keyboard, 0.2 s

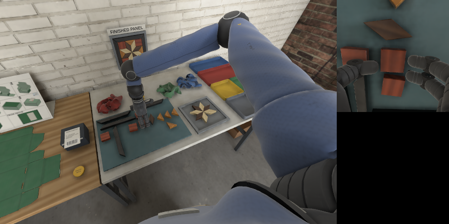R -161 696 545, 0 100 0, 41 0 -91, 48, tips 0 -36 159, 15 35 160, -15 35 160. Camera 1538, 0 74 67, 100 0 0

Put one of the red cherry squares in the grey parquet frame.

> d1 f9 w1
